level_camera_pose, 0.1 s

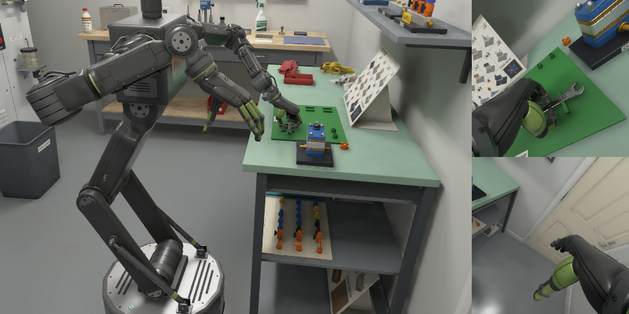R 0 352 845, 1 100 -1, 99 -1 -13, 96, tips 15 -12 123, 21 106 124, 4 106 125, -13 107 122, -28 104 102. L 233 622 1521, 10 100 -1, -99 10 11, 2, tips 18 -34 106, 18 -57 108, 7 -43 65, -9 -40 58, -20 -38 54. Base. Camera 1489, 1 44 90, 100 -2 0
R500588461501600499599499487096t500500500i500500500m500500500r500500500l500500500 L558655630510600499401510511002t500500500i500500500m500500500r500500500l500500500 B500500500

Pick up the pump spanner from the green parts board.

L558655630510600499401510511000t500494497i501507497r500500499l500499500
